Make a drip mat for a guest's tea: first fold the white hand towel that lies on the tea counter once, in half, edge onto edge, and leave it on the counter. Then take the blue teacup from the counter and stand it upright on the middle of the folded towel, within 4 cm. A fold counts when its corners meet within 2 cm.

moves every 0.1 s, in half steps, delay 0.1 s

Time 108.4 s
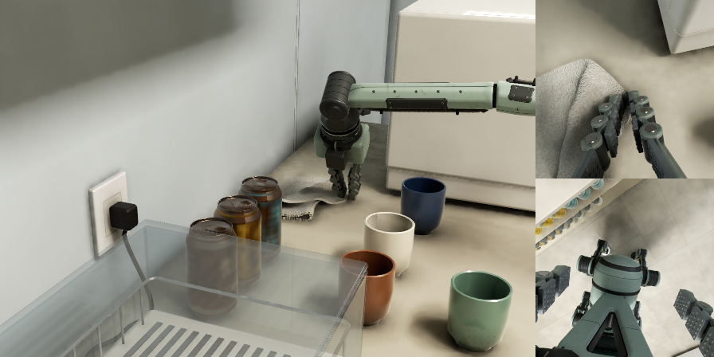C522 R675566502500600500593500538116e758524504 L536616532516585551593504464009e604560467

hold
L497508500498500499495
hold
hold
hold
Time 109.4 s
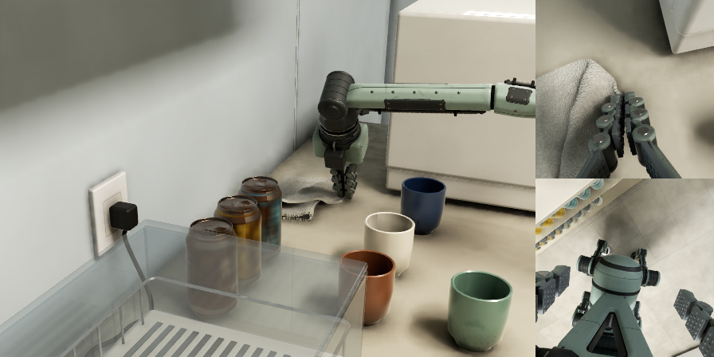C522 R675566502500600500593500538116e758524504 L536616533516585551593504464002e603560467

L487464513505486504500
L476452519508480506500
L467456527509476508500
L462466533512474507500
L455478538515474507500
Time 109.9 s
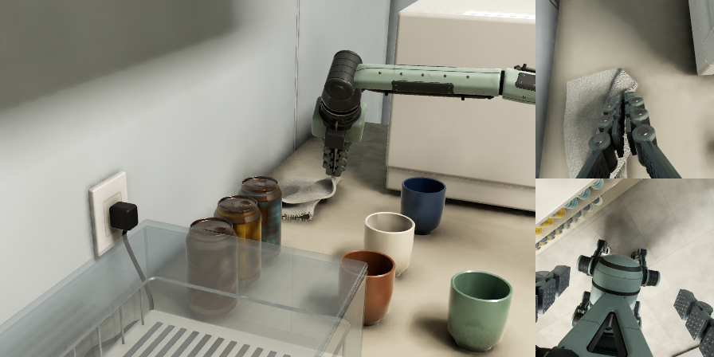C522 R675566502500600500593500538116e758524504 L530606538502582558598511481002e606556467

L452488538515472507500
L452500538516472508500
L454512540518472507500
L458528535519474505500
L464540527519476505500
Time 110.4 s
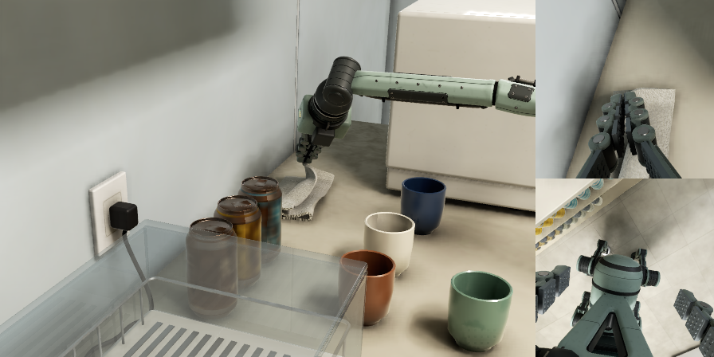C522 R675566502500600500593500538116e758524504 L517605548482572567598517508002e604561468

L480538517515484504500e516516521
L494532508507490504500
L496518502
L500506500
hold
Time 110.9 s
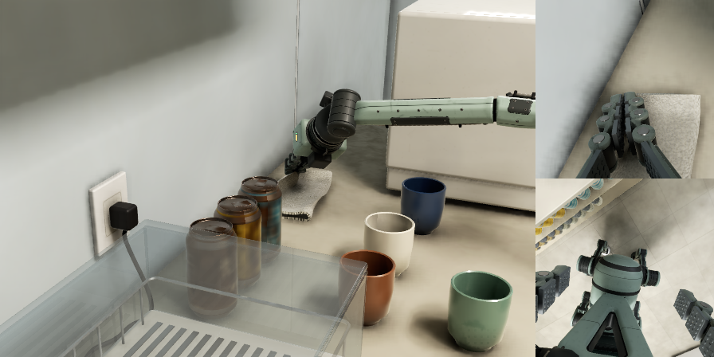C522 R675566502500600500593500538116e758524504 L513613551472565571596519520002e607565472

hold
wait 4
L500498500500500500528
L500496497
L497492497
L496486499500498500500
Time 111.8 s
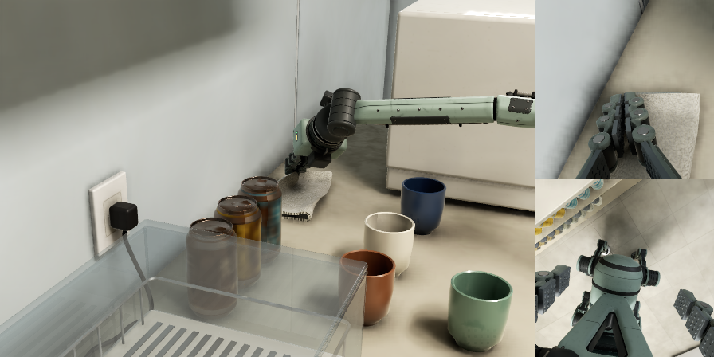C522 R675566502500600500593500538116e758524504 L513613551472565571596519520003e607565472

L492474494500494497500
L493460486498486493518
L495456472492470488500
L498460462490456484500
L499472455490448484500
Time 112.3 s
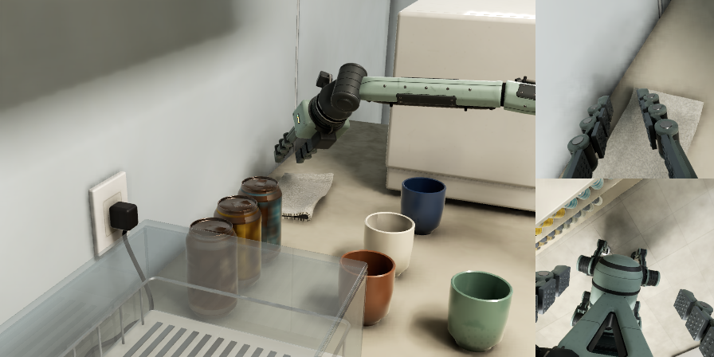C522 R675566502500600500593500538116e758524504 L511604546466570563592513536032e609561472

L498482452492444485500
L496490452495444488500
L494496454496444492503
L494500454498444496500
L494502454501444498500
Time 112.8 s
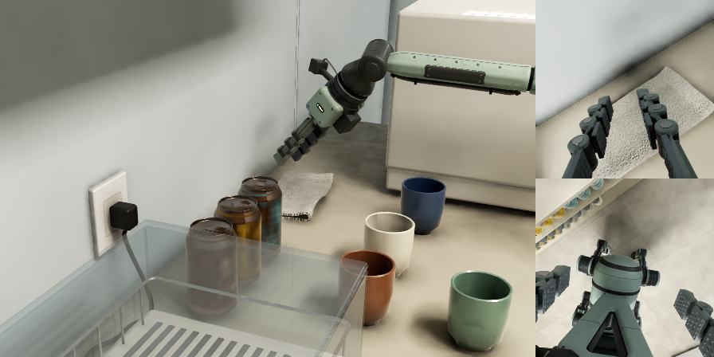C522 R675566502500600500593500538116e758524504 L511600533448577536563506578032e620559478

L493506455503444503500
L492510457505444507500
L493512458508444509500
L495512462508448512500
L496512473507462511500
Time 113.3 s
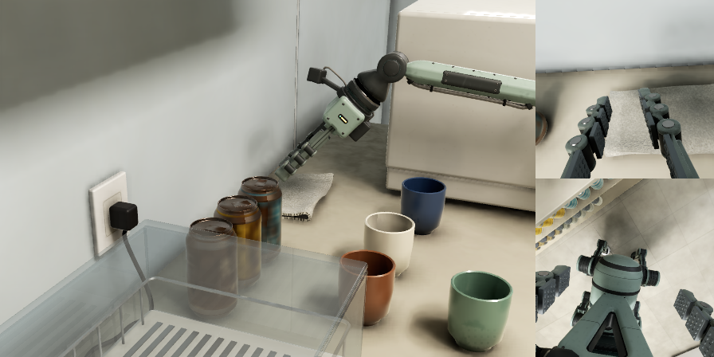C522 R675566502500600500593500538116e758524504 L509601521432573508514503599035e629567486

L496512483506474508500
hold
L501502498
L501500498499500502500
L500500500
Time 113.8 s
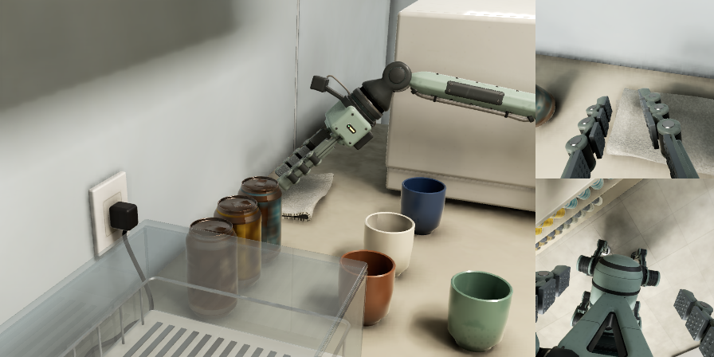C522 R675566502500600500593500538116e758524504 L509603518428569499498500600035e631573488

hold
L497502500500500497500
L484510500499504494500
L470520498499510492497
L462536499499516489500
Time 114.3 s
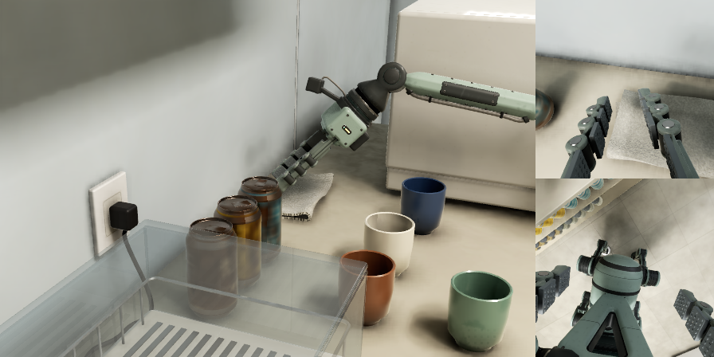C522 R675566502500600500593500538116e758524504 L506605518430571500500501600035e629573487

L459546502500518487500
L469542500502514491500
L484532500501508496500
L494520501500506497500
L497514500
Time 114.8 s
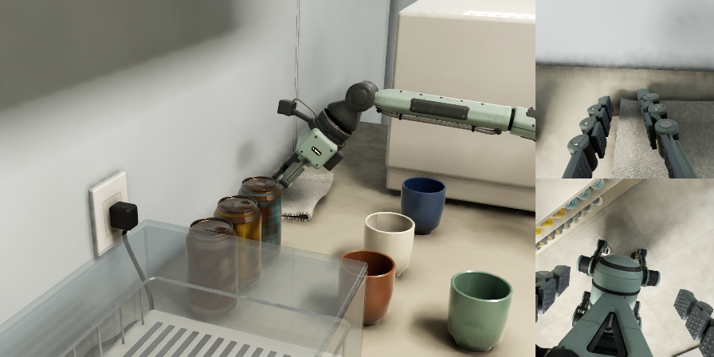C522 R675566502500600500593500538116e758524504 L498615518436577507512501599032e617575482

L498508499
L500506500500500500490
L499506502
L500506503498500499481
L500508503
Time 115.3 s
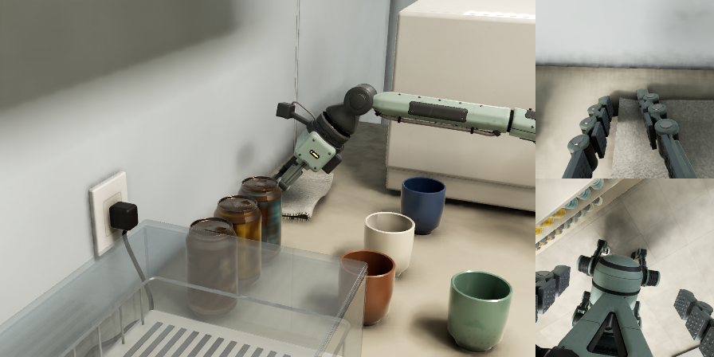C522 R675566502500600500593500538116e758524504 L498616518436577508513500599032e616575482

L499508504500500500477
hold
L499506502
L499506502
L500506503
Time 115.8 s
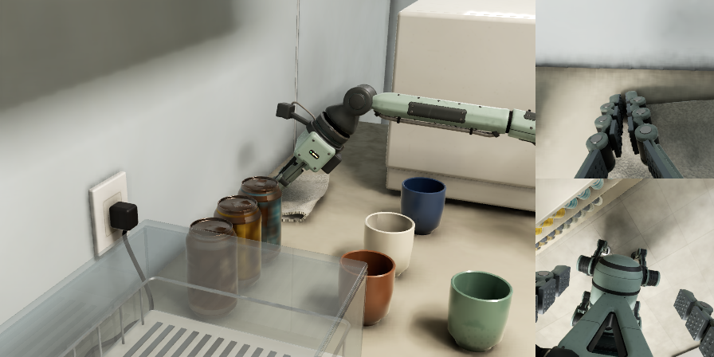C522 R675566502500600500593500538116e758524504 L498616519436577509513500599005e616575481

L500506503
hold
L500506500498500499495
hold
hold
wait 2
